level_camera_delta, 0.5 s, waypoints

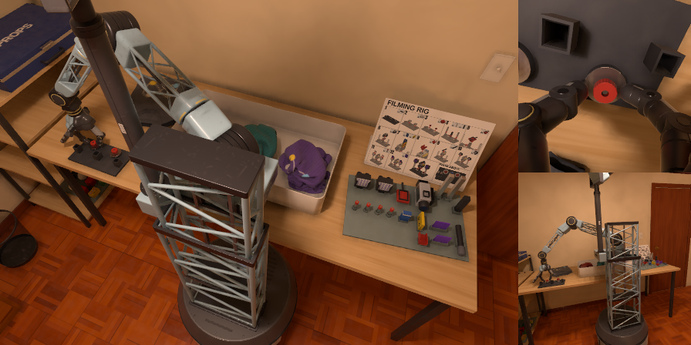R -757 1132 1049, 1 100 0, -98 1 19, 35, tips 0 -31 176, 30 124 157, 0 28 178, -30 121 160. Base. Camera 1181, 0 79 61, 100 0 0

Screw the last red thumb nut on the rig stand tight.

R500501500500496500493t500505500i500500501m500496500r500504497 B500500500
